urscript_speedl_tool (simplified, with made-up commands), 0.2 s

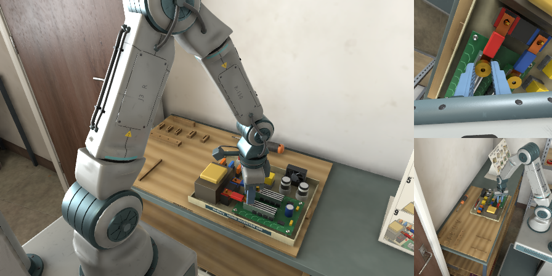R 103 625 612, 0 100 0, -2 0 100, 24. Base. Camera 702, -1 57 82, 100 2 0

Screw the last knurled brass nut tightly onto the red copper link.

speedl(in_tool([0.000, 0.000, 0.000, 0.02, 0.04, 2.25]), a=5)
rq_move(255)
set_base([0.000, 0.000, 0.00])
